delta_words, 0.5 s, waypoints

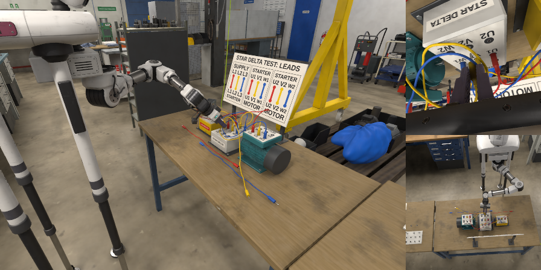R 98 476 1003, 61 73 29, -43 0 90, 11. Base. Camera 610, 0 47 88, 100 1 0

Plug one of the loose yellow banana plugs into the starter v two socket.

R down 6 near 1 tipaway 0 close 11 B500500500
